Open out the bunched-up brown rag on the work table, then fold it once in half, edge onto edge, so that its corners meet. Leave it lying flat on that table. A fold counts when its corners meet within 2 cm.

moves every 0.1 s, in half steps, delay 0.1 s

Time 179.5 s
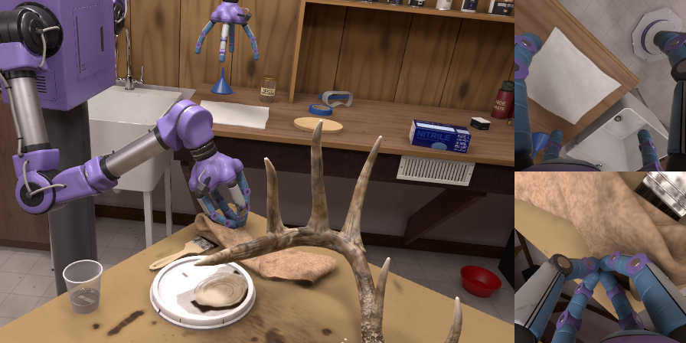C524 R502640491547588495445533576006t500486679i514497679m498512679r487500680 L479571678500600500491500400195t500610679i610500679m500390679r390500679

Rt500506499i494503500m502495500r508500500
Rt500507499i494503500m502493501r510501500
Rt500508499i493504500m503492501r511501499
Rt500510498i490504499m503491499
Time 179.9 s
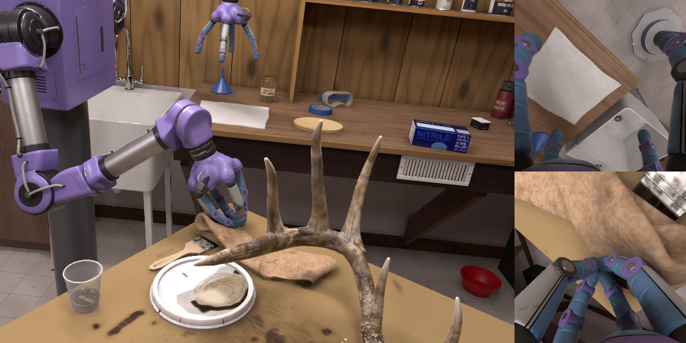C524 R501639491547588496445533576004t500487682i512496681m498510682r488498684 L479571678500600500491500400195t500610679i610500679m500390679r390500679

Rt500512497i489504497m502492497
R500514500t500517490i479504490m502480490r524503488
R501510503t500527483i465503479m503465479r539502477
R500498507t500535474i452503465m503452465r552502462
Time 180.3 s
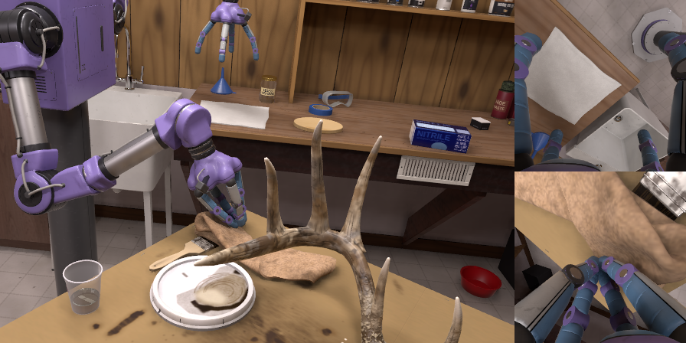C524 R501639491547588495445534576001t500488683i510497683m497509683r488498684 L479571678500600500491500400195t500610679i610500679m500390679r390500679

R500486512t500536475m502452464r552503462
R499474516i452502464
R499468516t500534476
R499468513
